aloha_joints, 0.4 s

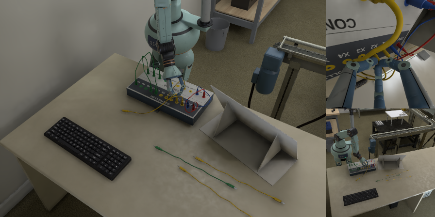R joints -31 47 133 161 46 165, 376 311 98, 42 55 -72, 29 68 68, 5, tips 0 -16 146, 7 0 141, -8 -2 141. Torso joints 312. Base. Camera 1336 882 1147, -58 -39 -71, -56 83 0
[-0.534, 0.812, 2.313, 2.817, 0.801, 2.873, 0.04, 0.000, -0.016, 0.146, 0.007, 0.000, 0.141, -0.008, -0.002, 0.141, 0.312, 0.000, 0.000, 0.000]

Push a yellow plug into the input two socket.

[-0.532, 0.846, 2.296, 2.820, 0.811, 2.866, 0.06, 0.000, -0.016, 0.146, -0.009, -0.005, 0.129, 0.009, -0.006, 0.129, 0.311, 0.000, 0.000, 0.000]
